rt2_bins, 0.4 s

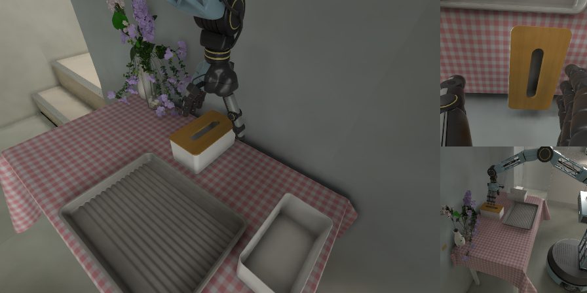R 947 28 181, 2 2 -100, 1 100 2, 152, tips 0 -93 176, 30 91 178, 0 90 178, -30 91 178. Camera 545 -284 550, 59 42 -69, 62 -78 6

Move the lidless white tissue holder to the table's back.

0 99 60 128 128 127 127 0 128 128 128 128 128 128 128 128 128 128 128 128
